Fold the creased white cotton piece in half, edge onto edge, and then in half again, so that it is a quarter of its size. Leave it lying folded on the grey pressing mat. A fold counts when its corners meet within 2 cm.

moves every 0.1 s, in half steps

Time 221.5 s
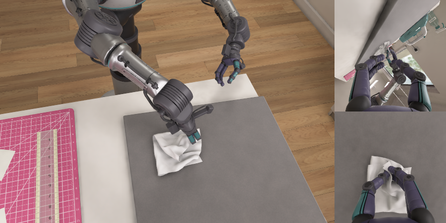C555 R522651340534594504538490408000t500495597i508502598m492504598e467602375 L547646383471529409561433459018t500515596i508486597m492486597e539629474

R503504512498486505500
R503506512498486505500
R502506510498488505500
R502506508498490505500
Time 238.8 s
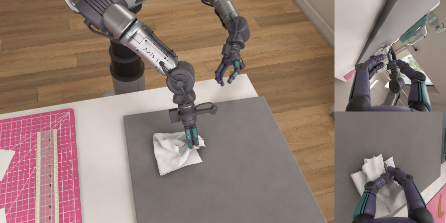C555 R522651335522584451499449414000t500499596i508500597m492506597e470588381 L547646383471529409561433459018t500515596i508486597m492486597e539629474

R498498501479498503500
R501496502483498501500
R501498502489498501500
R500500500
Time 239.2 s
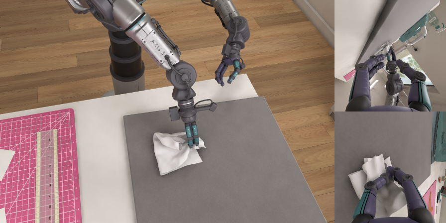C555 R522650335522579442501441420000t500499596i508500597m492506597e474585385 L547646383471529409561433459018t500515596i508486597m492486597e539629474

hold
hold
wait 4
R502504499
R504508498
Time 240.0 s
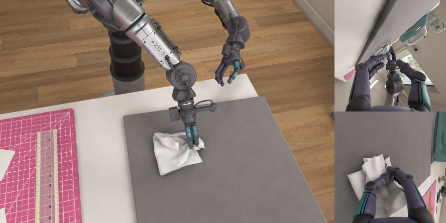C555 R522651335522579442501441420000t500499596i508500597m492506597e474586385 L547646383471529409561433459018t500515596i508486597m492486597e539629474

R504512498
R504514498
R501516497
R501516497
